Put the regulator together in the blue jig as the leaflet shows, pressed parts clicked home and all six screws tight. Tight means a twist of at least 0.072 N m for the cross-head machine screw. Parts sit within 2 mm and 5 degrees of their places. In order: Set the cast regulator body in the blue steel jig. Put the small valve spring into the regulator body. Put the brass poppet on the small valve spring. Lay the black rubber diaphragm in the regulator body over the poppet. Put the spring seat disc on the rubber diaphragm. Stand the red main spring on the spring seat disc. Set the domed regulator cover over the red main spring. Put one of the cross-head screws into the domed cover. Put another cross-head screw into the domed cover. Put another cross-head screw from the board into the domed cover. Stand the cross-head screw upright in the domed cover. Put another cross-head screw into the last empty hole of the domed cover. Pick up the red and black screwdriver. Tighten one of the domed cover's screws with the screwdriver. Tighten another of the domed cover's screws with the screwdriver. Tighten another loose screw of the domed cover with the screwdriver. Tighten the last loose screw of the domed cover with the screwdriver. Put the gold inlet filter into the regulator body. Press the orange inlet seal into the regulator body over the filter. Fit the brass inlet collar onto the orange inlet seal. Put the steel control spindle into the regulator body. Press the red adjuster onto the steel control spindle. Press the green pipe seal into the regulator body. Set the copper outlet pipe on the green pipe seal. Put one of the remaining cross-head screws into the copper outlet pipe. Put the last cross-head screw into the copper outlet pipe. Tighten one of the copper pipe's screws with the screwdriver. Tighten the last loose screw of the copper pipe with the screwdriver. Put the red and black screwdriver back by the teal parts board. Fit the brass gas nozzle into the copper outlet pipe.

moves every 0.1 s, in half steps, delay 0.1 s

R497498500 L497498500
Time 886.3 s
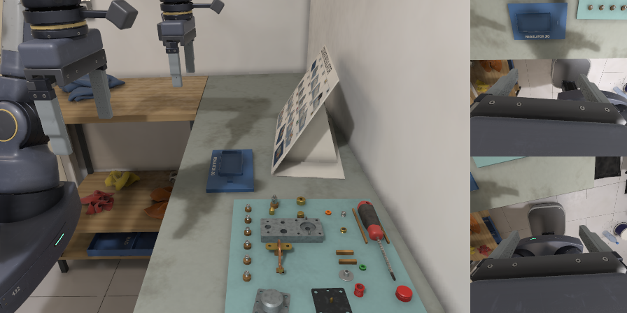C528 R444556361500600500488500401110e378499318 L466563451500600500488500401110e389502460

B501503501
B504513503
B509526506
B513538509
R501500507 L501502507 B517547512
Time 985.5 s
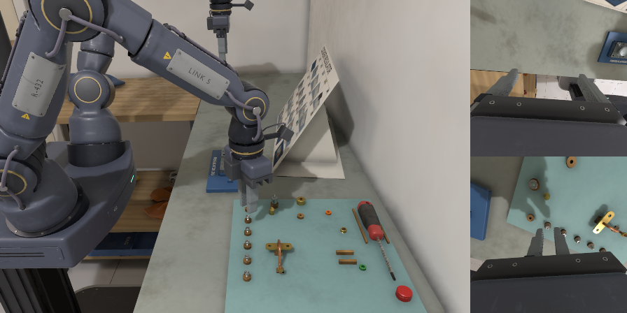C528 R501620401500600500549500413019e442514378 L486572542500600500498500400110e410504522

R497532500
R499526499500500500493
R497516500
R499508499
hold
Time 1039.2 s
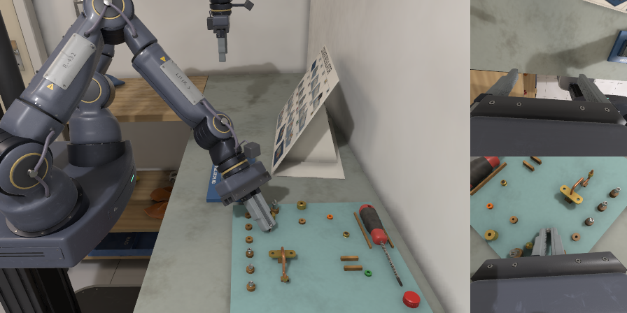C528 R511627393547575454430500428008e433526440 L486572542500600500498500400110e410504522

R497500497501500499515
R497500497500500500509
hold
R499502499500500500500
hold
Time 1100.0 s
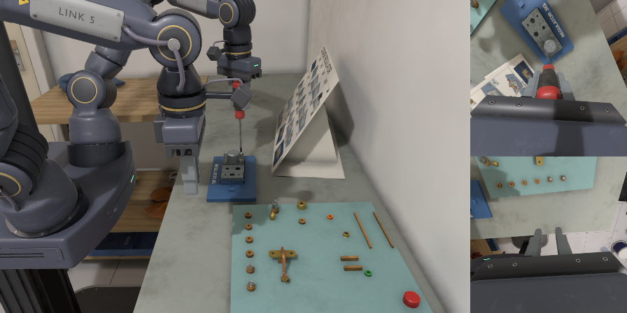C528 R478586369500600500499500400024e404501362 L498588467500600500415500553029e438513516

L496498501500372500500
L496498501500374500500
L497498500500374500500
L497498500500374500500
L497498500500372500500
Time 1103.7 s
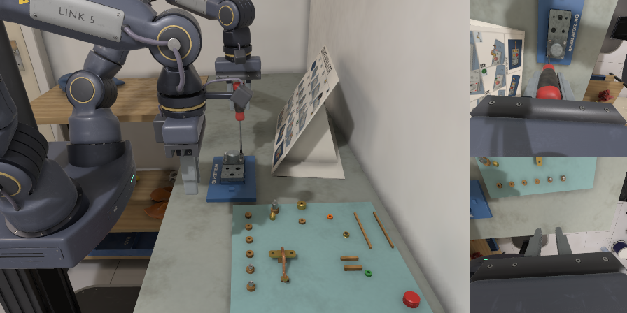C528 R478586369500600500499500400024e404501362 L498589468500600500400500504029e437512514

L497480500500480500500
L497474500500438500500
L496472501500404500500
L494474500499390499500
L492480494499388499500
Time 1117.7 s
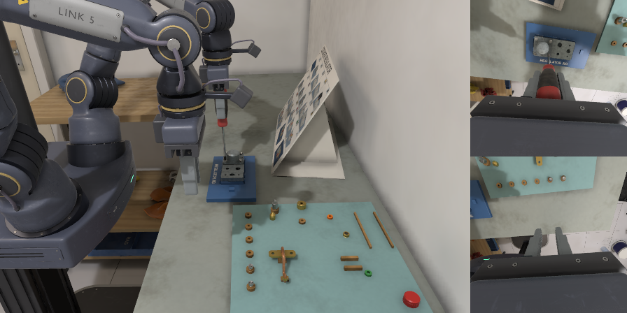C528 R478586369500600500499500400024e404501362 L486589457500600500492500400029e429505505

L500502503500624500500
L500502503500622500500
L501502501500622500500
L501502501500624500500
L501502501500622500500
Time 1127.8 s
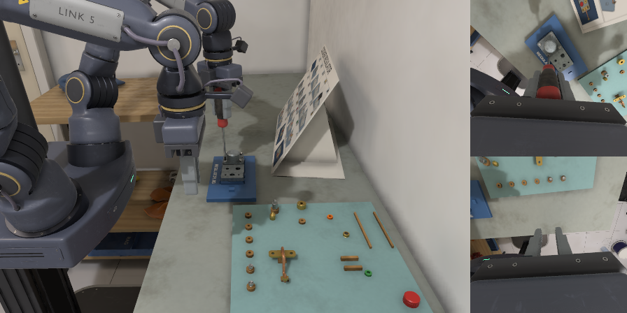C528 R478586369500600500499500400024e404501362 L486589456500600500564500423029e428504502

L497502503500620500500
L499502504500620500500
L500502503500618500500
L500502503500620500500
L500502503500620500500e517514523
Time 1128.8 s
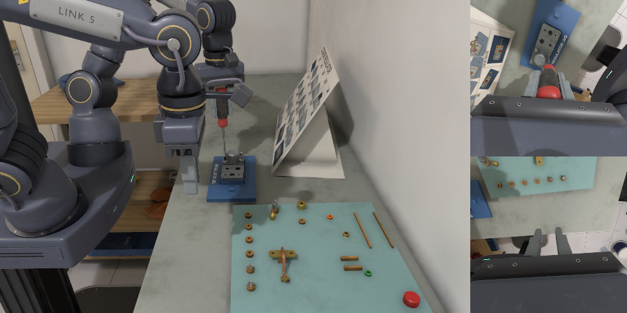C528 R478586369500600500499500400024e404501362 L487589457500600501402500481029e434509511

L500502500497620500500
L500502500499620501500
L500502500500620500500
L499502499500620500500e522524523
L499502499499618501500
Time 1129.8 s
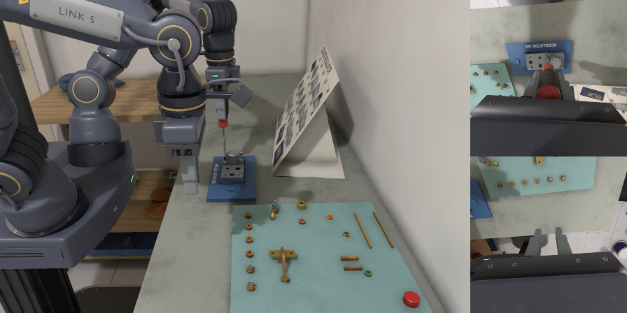C528 R478586369500600500499500400024e404501362 L487589457500600500522500598029e442518520

L497494503500406500500
L497496503500378500500
L497498503500374500500
L497498503500376500500
L496498501500374500500
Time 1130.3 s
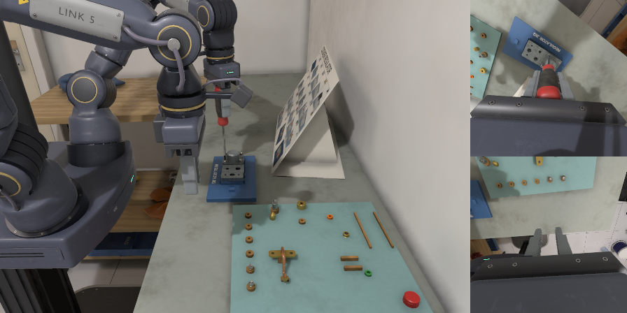C528 R478586369500600500499500400024e404501362 L487588457500600500439500580029e437512515

L496498501500372500500e487486484
L496498501500372500500
L496500501500374500500
L497498500500372500500
L496498499500372500500
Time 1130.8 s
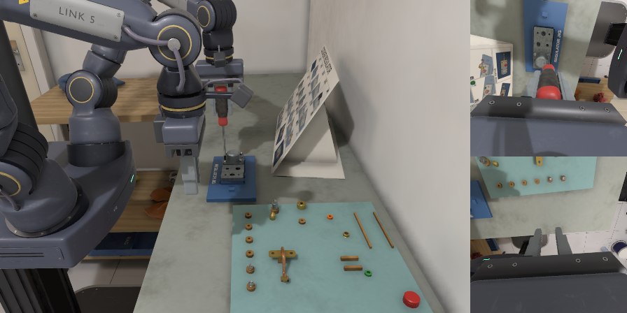C528 R478586369500600500499500400024e404501362 L487589457500600500402500480029e433508511

L496498499500374500500
L497498500500374500500
L497498500499382499500
L497504500499424499500
L497508500500468500500
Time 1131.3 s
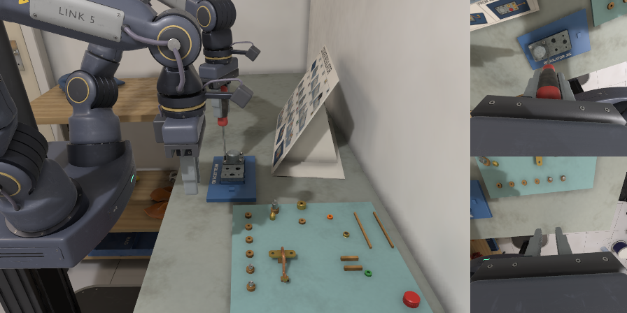C528 R478586369500600500499500400024e404501362 L486588457500600500471500404029e430506506

L499508501
hold
hold
L497504500500522500500
L499504501500544500500
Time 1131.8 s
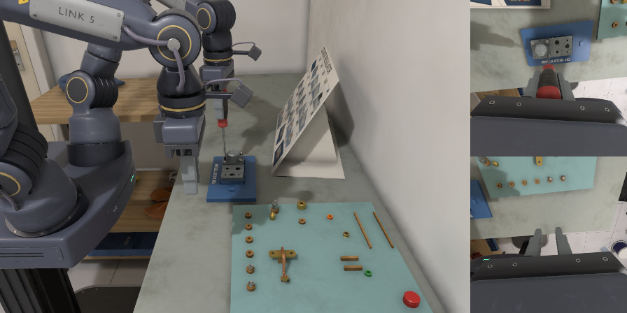C528 R478586369500600500499500400024e404501362 L486589457500600500477500403029e430506506

L499504501500556500500
L499504501500558500500
L499504501499556499500
L499504501499558499500
L499504501499558499500e510510516
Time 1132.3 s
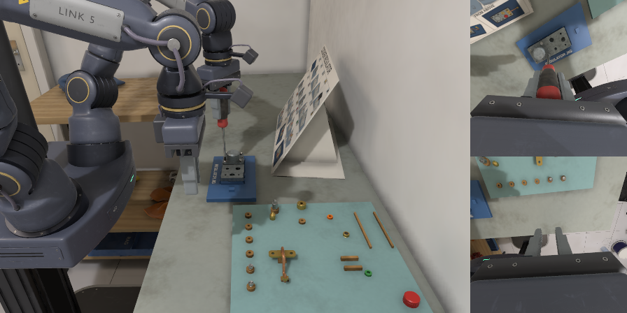C528 R478586369500600500499500400024e404501362 L486589457500600501438501421029e432507508

L499504501500558500500
L500504503499558501500
L499504501499556501500
L499504501500556500500
L499504501500558500500
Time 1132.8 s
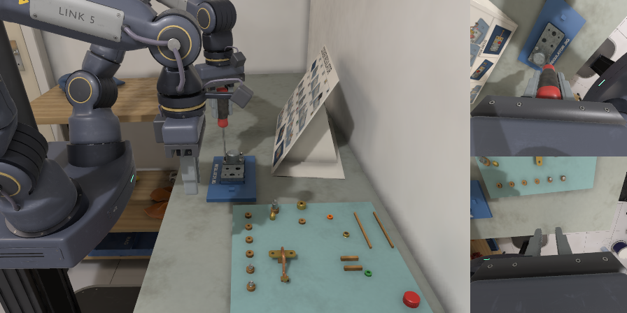C528 R478586369500600500499500400024e404501362 L487589457500600500409500460029e434509511

L499504501500558500500
L499504501499558499500
L499504501499558499500
L500504500500554500500
L500504500500544500500
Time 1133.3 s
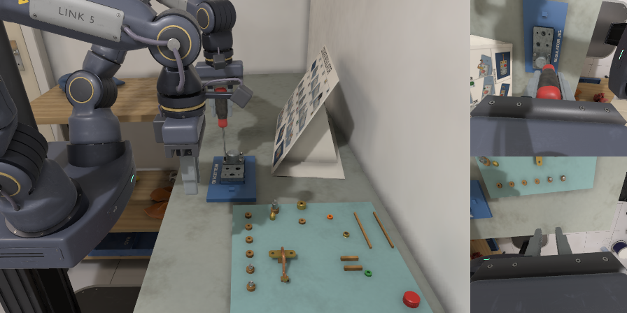C528 R478586369500600500499500400024e404501362 L487589457500600500401500512029e435510513

L499498501500488500500
L496498501499474499500
hold
hold
hold
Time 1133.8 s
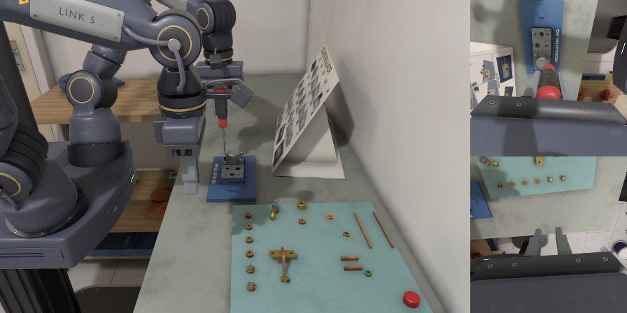C528 R478586369500600500499500400024e404501362 L487589457501600500401501511029e435510513

L499490501
L499482501500492500500
L497478500500454500500
L497478500500412500500
L497478500500392500500
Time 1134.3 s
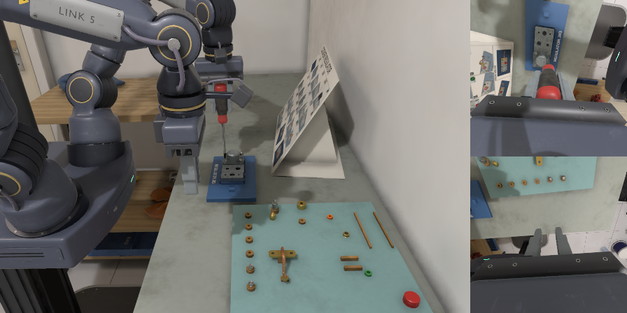C528 R478586369500600500499500400024e404501362 L487586457500600500401500490029e434509512

L497478500500386500500
L499482507500384500500
L498490513500386500500
L498494518500384500500
L497498520500386500500
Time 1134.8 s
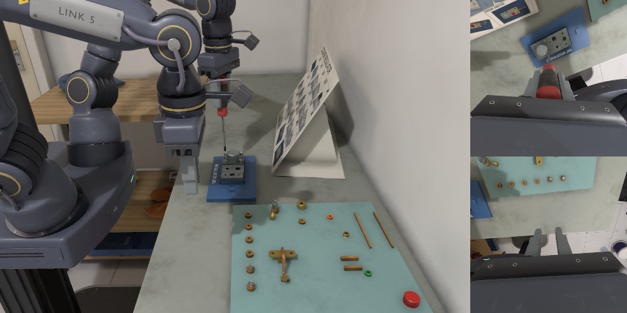C528 R478586369500600500499500400024e404501362 L487582459500600500455500411029e429506508

L498498521499384499500
L498500521499382499500
L500498520500386500500
L501498521500384500500
L501498521500384500500
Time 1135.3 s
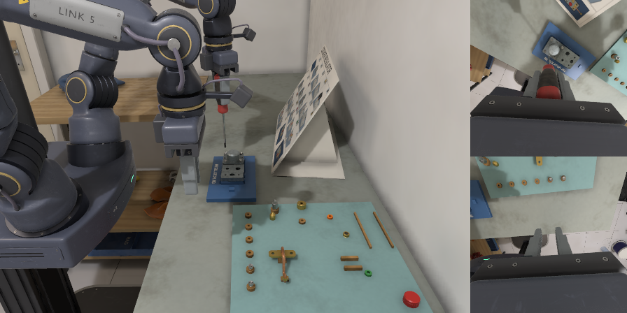C528 R478586369500600500499500400024e404501362 L487582464500600500554500416029e425503507

L498502518500386500500
L500508511500386500500
L501516504500386500500e503500492
L500520500500386500500
L500520503501390499500
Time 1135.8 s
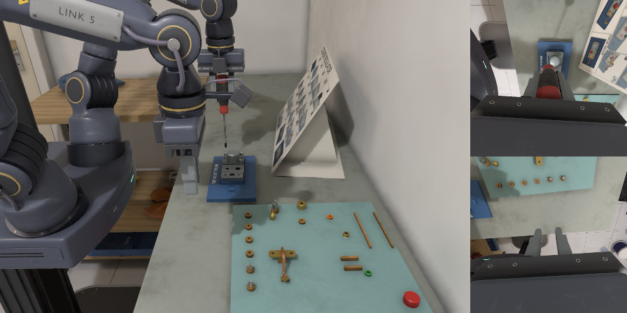C528 R478586369500600500499500400024e404501362 L488586467499600500599501511029e423502504

L499512501501428499500
L497508500
L497508500
L499510501500500500500
L499506501
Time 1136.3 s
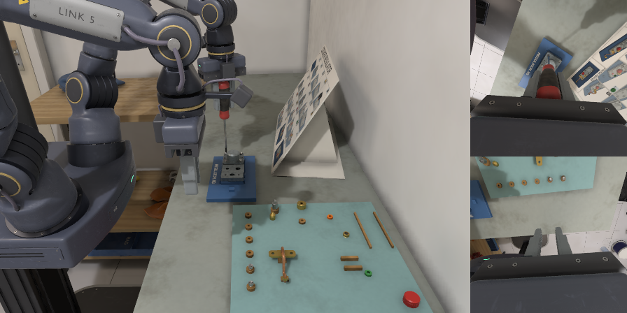C528 R478586369500600500499500400024e404501362 L488588467500600500591500542029e423502503

hold
hold
L497502500499546499500
L496502501499594499500
L496502501500620500500
L499502501500618500500
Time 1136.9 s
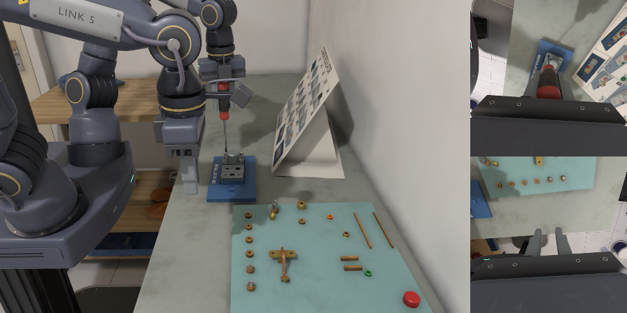C528 R478586369500600500499500400024e404501362 L487589467500600500599500512029e424502504

L499502501500622500500
L497502503500622500500
L497502503500618500500
L497502503500620500500
L497502503500620500500
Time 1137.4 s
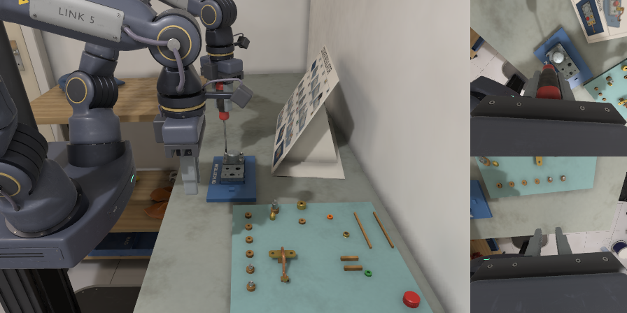C528 R478586369500600500499500400024e404501362 L487589467500600500561500421029e425504508

L497502503499620499500
L497502503499620499500
L497502503500620500500e513510521
L500502503501622499500
L500502503500622500500
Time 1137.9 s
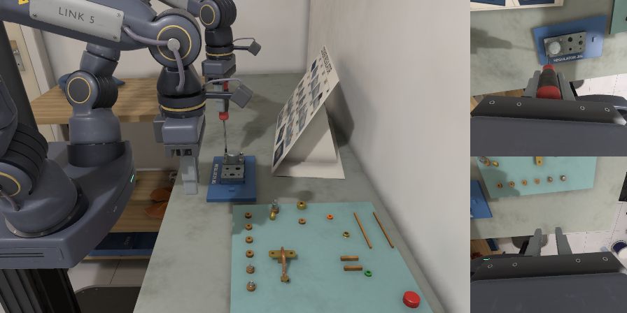C528 R478586369500600500499500400024e404501362 L487589468500600500462500407029e427506512

L500502503500622500500
L500502503500622500500
L500502503499620499500
L500502503499622499500
L500502500500620500500
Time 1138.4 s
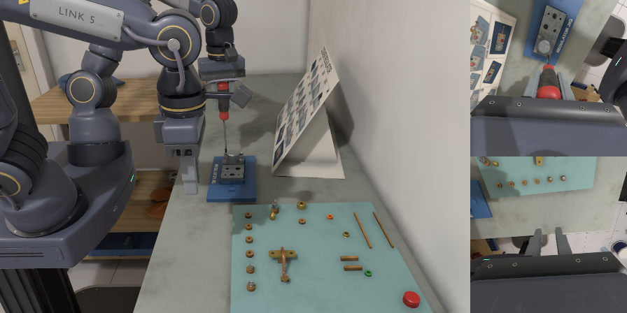C528 R478586369500600500499500400024e404501362 L487589468500600500401500487029e429508516

L500502500501622499500
L500502500500622500500
L500502500499622499500
L500502500500622500500e518522524
L500502500500622500500
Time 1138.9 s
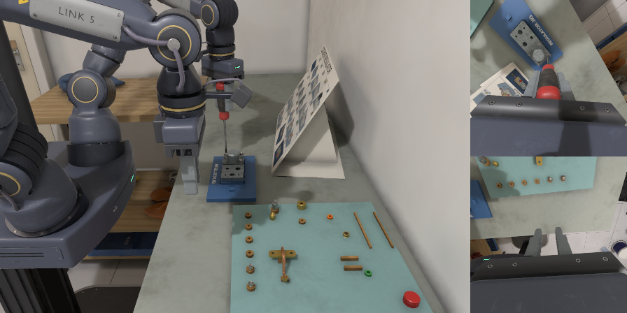C528 R478586369500600500499500400024e404501362 L488589468500600500439500579029e432511520

L500502500500622500500
L500502500499614499500
L499496501499576499500
L499492501500524500500
L499490501500458500500
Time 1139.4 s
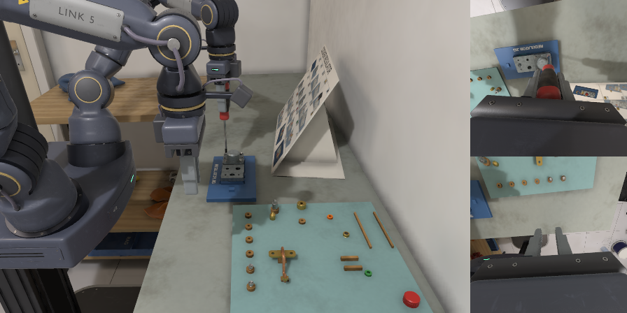C528 R478586369500600500499500400024e404501362 L488589468500600500528500596029e436516525

L497494500501410499500
L496496501501384499500
L497498503500380500500
L497498503499378499500
L497498503500380500500
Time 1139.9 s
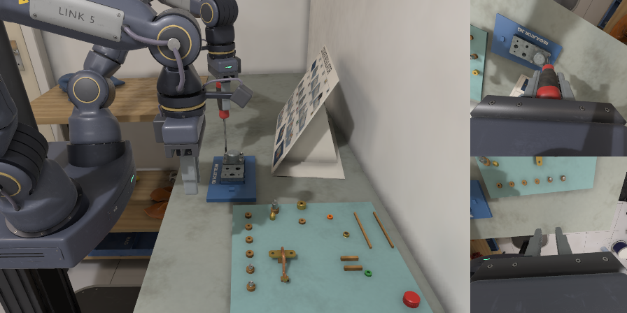C528 R478586369500600500499500400024e404501362 L488588468500600500458500591029e433512521

L496498501500380500500
L496498499500380500500
L494498500500380500500
L497498500500378500500
L497498500500380500500
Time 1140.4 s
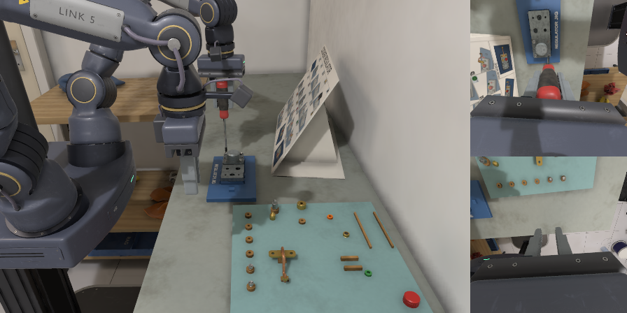C528 R478586369500600500499500400024e404501362 L487588468500600500400500507029e429508516

L497498500500380500500
L496498499500378500500e494494489
L496498499500380500500
L497498500500378500500
L499498499500380500500
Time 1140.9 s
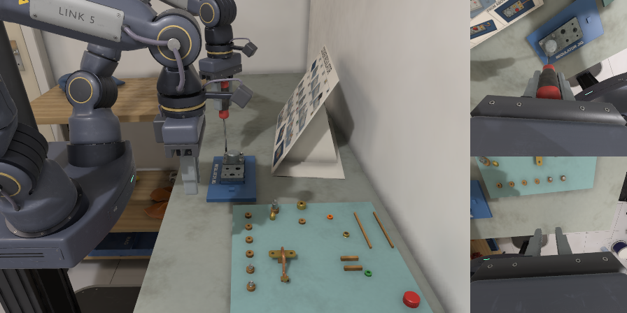C528 R478586369500600500499500400024e404501362 L487588468500600500455500410029e426505512

L499498499500380500500
L499500499500378500500
L499498499500378500500
L499498499500382500500
L500498500500380500500
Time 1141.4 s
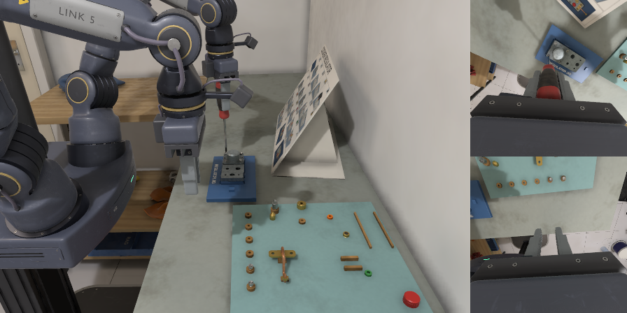C528 R478586369500600500499500400024e404501362 L487588467500600500549500413029e425504508

L500500500500386500500
L500504500500426497500
L499508501500470497500
L496508501
L499504501500500500500
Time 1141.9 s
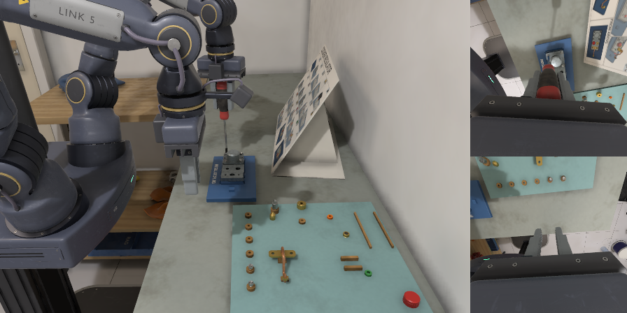C528 R478586369500600500499500400024e404501362 L487588467500600500595500469029e424503505

hold
hold
L499502501500548500500
L496502501500596500500
L496502501499622499500
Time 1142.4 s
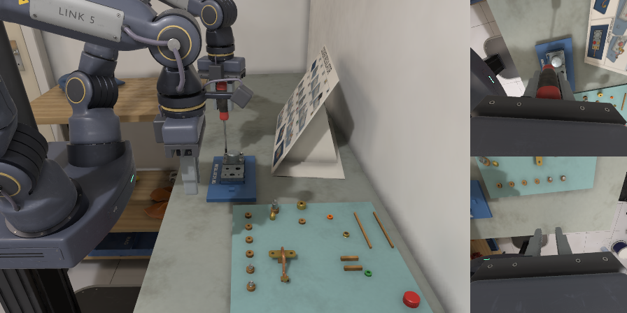C528 R478586369500600500499500400024e404501362 L487589467500600500592500460029e425503506

L497502503499624499500
L497502503500622500500e511510523
L497502503500624500500
L497502503500624500500
L499502504500624500500
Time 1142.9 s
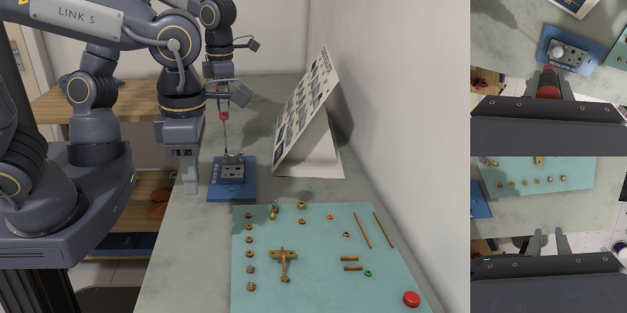C528 R478586369500600500499500400024e404501362 L487589467500600500509500400029e426505510

L500502503500626500500
L500502503500622500500
L500502503500624500500
L500502503499622499500
L500502503499624499500
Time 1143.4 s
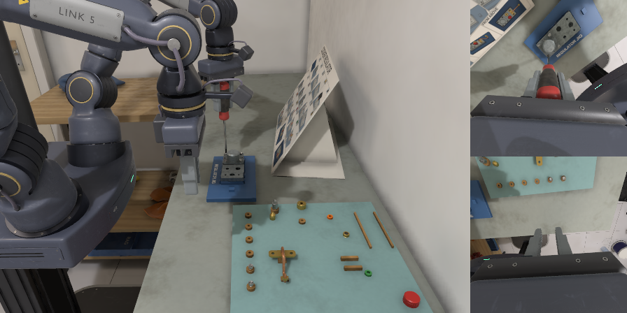C528 R478586369500600500499500400024e404501362 L487589468499600500411499454029e429508515

L499502501500622497500
L500502500500626497500
L501502501500622500500e518516521
L501502501500624500500
L500502500500624500500
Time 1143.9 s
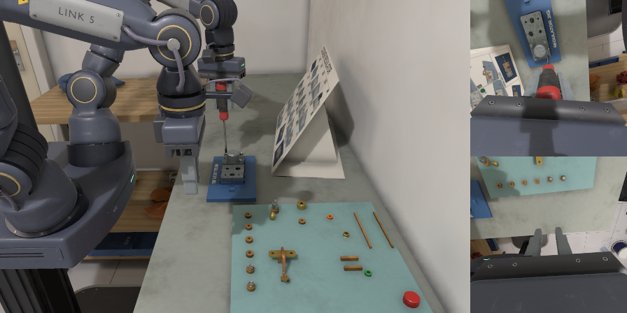C528 R478586369500600500499500400024e404501362 L487589468500600500411500545029e431510518

L500502500499624499500
L500502500499622499500
L500502500499622499500
L499502499499616499500
L499496499500576500500
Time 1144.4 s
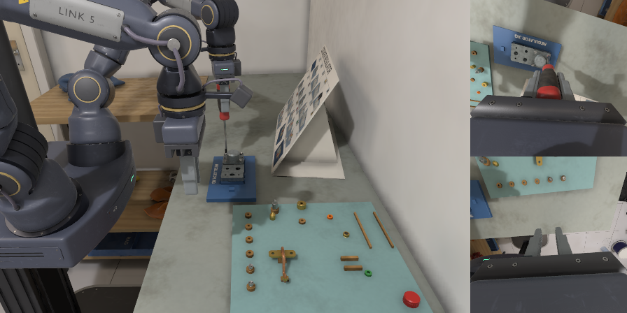C528 R478586369500600500499500400024e404501362 L488589468500600500497500600029e435514523

L497492500500524500500
L499490501499460499500
L497494503500410497500e487488490
L497498503500386500500
L497498503500380500500
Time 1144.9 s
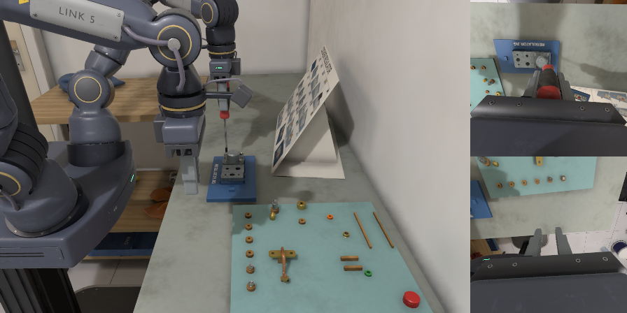C528 R478586369500600500499500400024e404501362 L488588468500600500499500600029e434514523

L499496501500378500500
L496498501500378500500
L496498501500380500500
L496498501500382500500
L496498501500382500500
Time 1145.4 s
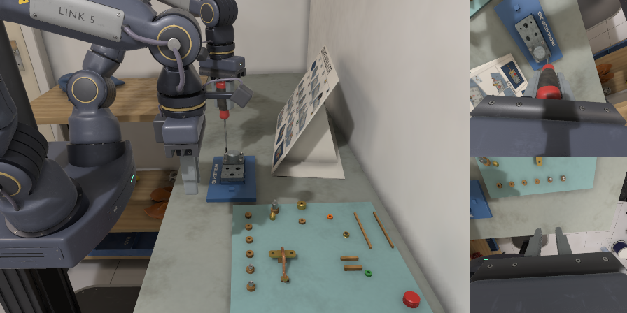C528 R478586369500600500499500400024e404501362 L488588468500600500412500547029e431510519

L496498499500378500500
L496498499500378500500
L496498499500378500500
L497498500500380500500
L497498500500380500500
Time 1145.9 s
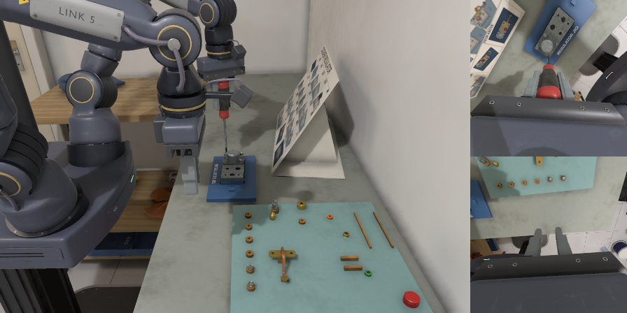C528 R478586369500600500499500400024e404501362 L487588468500600500422500437029e427506513

L499498499500380500500
L497498497500380500500
L499498499500378500500
L499498499500378500500e496496490
L499498499500378500500
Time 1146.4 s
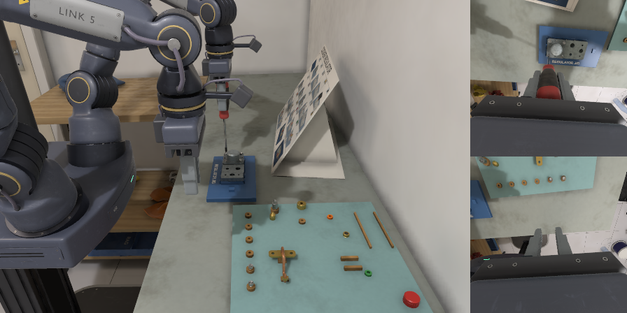C528 R478586369500600500499500400024e404501362 L487588467500600500506500400029e426505510

L499500499500380500500
L499498499499378499500
L500500500499388499500
L499504501500426500500
L499508501500472500500
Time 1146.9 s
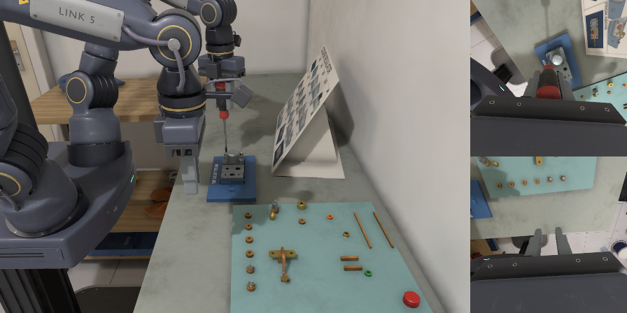C528 R478586369500600500499500400024e404501362 L487588467500600500591500458029e424503506

L499508501
hold
hold
hold
L497502500500548500500
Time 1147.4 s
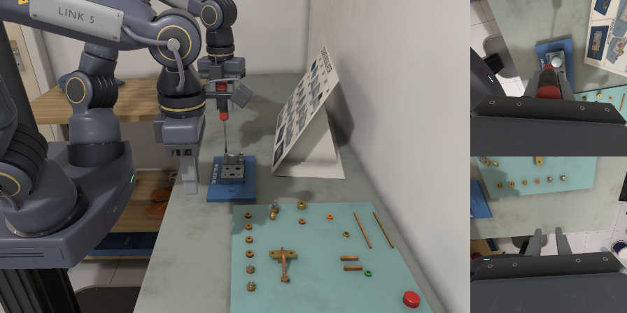C528 R478586369500600500499500400024e404501362 L487589467500600500595500469029e425503506

L496502501501596499500
L496502501500618500500
L497502503500624500500
L497502503500624500500
L497502503500622500500
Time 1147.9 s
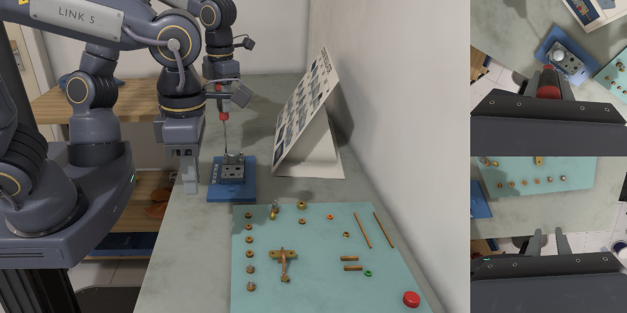C528 R478586369500600500499500400024e404501362 L487589467500600500540500409029e426504508

L499502504500624500500
L499502504500622500500
L499502504500622500500e513512521
L500502503500624500500
L500502503500624500500
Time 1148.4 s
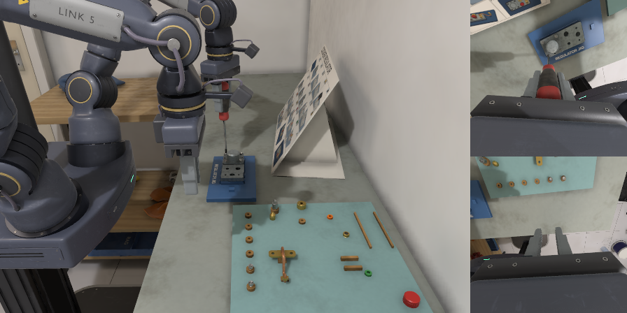C528 R478586369500600500499500400024e404501362 L487589468500600500439500421029e427506513

L500502503499622499500
L500502503499622499500
L500502503500622497500
L500502500501622499500
L500502500501624499500
